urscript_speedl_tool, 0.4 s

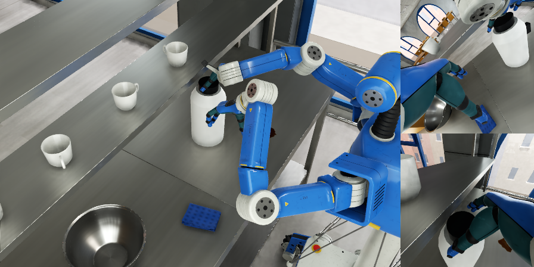R 38 983 1299, -53 80 28, 47 0 88, 96, tips 15 -12 123, 21 106 124, 4 107 125. L 91 949 1005, 0 100 0, 88 0 -47, 96, tips 15 12 123, 21 -106 124, 4 -106 125. Camera 1286, 0 70 72, 100 0 0

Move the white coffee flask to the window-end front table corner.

speedl(in_tool([-0.004, 0.011, 0.009, 0.00, 0.00, 0.00]), a=5) # right
rq_move(0) # right
set_thumb([0.000, 0.000, 0.000]) # right
set_index([0.000, 0.000, 0.000]) # right
set_middle([0.000, 0.000, 0.000]) # right
speedl(in_tool([0.000, 0.000, 0.000, 0.00, 0.00, 0.00]), a=5) # left
rq_move(0) # left
set_thumb([0.000, 0.000, 0.000]) # left
set_index([0.000, 0.000, 0.000]) # left
set_middle([0.000, 0.000, 0.000]) # left
